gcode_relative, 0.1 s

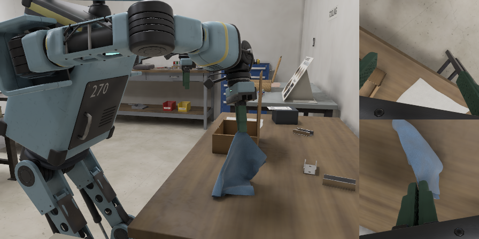R 559 -58 165, 13 -26 -96, -42 86 -29, 2. L 255 432 224, 0 0 -100, -36 93 0, 110. Base. Camera 633 -866 378, -29 93 -23, 95 30 -1

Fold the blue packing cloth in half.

T1 G91 G1 X-2.8 Y5.3 Z-6.4 A-0.9 B-0.4 C0.0 S1.0
